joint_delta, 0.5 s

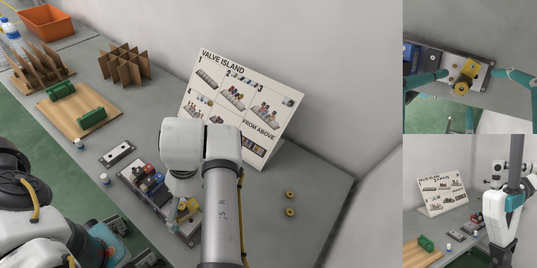R joints 47 95 -35 132 -82 93 -38, 307 -346 100, 0 0 -100, -23 -97 0, 90, tips 0 -51 199, 44 26 199, -45 26 199. Torso joints 302. Base. Camera 134 -532 696, 51 42 -75, 65 -76 2

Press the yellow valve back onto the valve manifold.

R488500486502485481525500t500500500i500500500m501500500 B500500500
